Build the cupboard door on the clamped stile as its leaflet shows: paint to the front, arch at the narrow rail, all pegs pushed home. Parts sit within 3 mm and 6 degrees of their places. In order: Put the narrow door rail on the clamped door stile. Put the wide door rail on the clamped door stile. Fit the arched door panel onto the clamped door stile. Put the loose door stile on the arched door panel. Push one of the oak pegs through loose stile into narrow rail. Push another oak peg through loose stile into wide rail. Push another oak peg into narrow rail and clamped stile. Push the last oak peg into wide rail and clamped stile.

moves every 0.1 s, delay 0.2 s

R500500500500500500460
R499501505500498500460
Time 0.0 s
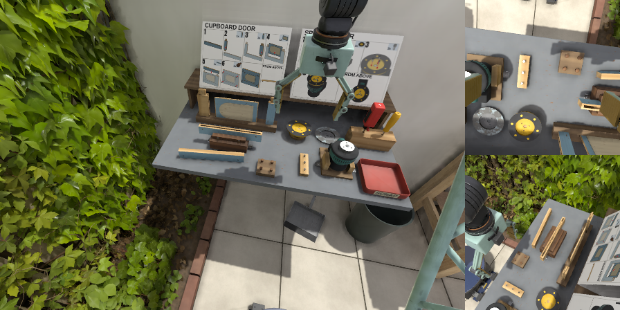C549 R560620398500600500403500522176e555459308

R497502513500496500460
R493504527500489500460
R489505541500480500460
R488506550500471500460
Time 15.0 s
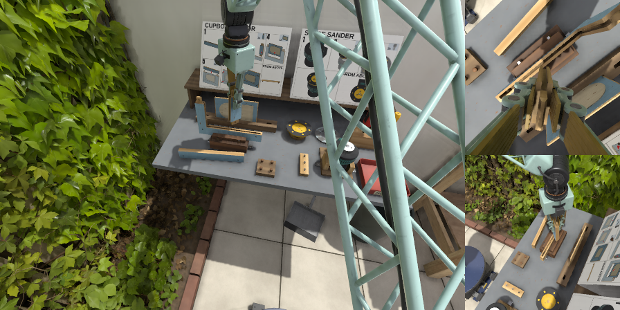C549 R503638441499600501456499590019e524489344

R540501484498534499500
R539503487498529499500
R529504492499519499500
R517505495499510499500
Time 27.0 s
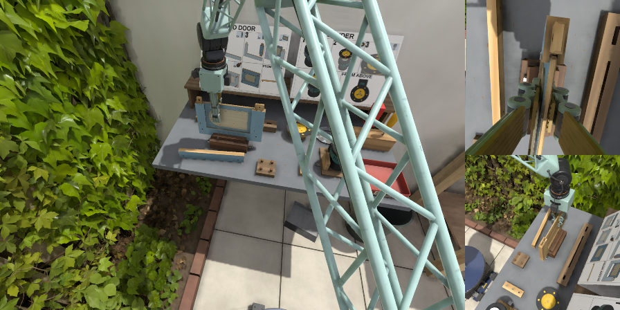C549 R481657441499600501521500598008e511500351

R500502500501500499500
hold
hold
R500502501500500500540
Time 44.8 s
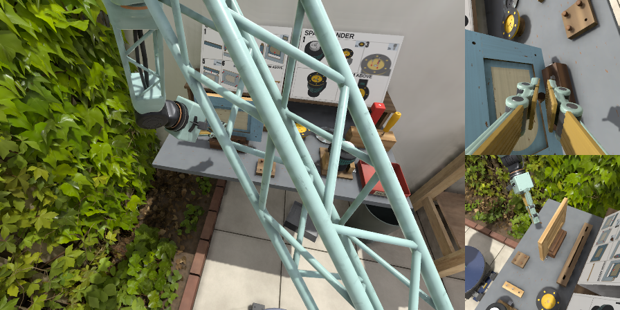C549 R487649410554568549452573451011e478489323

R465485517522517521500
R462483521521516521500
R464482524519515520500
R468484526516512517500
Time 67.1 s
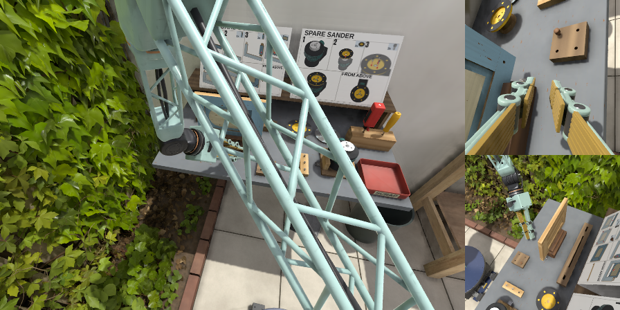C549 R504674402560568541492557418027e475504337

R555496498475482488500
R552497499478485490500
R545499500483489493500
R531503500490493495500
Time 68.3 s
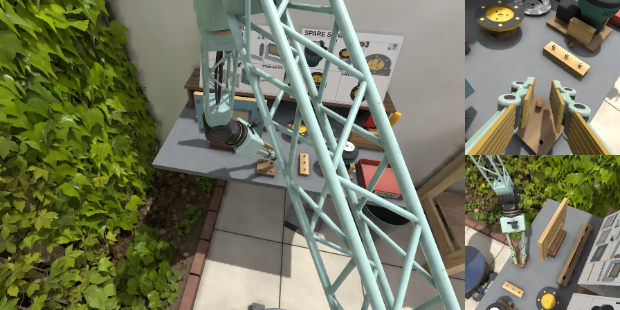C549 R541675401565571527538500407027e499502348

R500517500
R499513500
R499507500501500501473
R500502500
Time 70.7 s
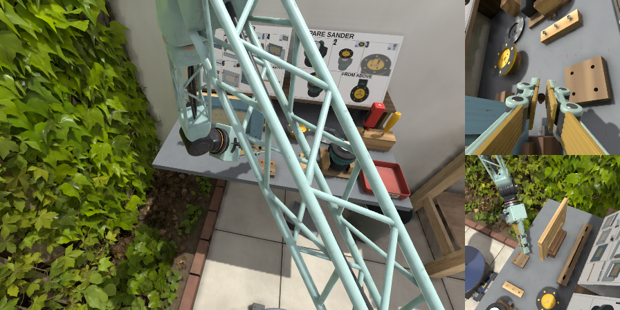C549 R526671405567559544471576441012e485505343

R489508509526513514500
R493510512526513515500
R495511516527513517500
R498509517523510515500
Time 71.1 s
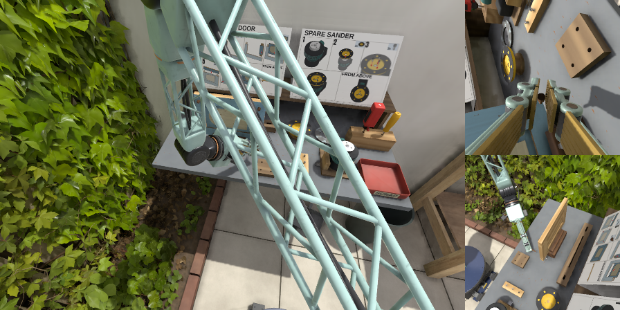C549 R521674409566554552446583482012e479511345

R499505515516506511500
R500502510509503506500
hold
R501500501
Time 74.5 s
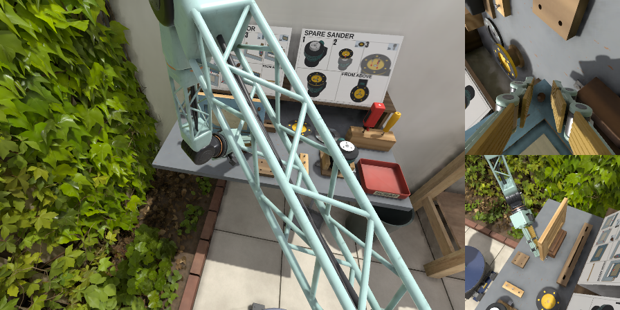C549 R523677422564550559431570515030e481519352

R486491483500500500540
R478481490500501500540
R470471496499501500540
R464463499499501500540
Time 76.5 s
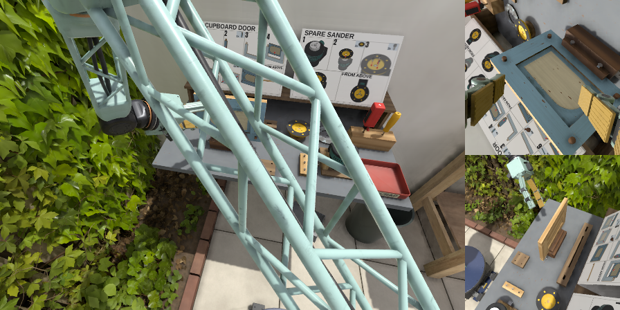C549 R477632410564550559431571515120e468490315

hold
hold
hold
hold
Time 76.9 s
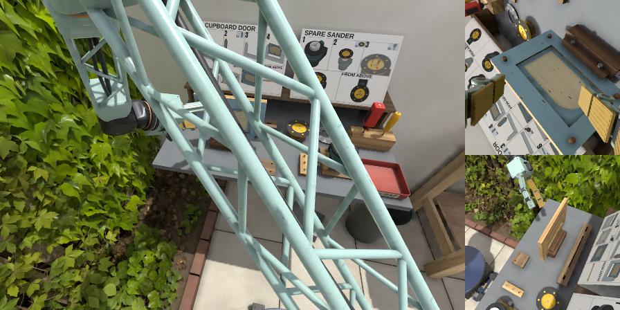C549 R477632410564550559431571515120e468490315

hold
hold
hold
hold
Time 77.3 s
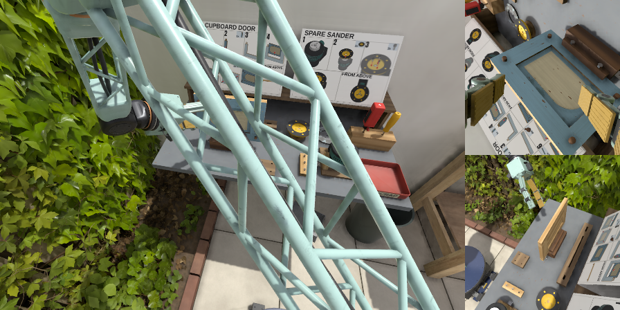C549 R477632410564550559431571515120e468490315

done
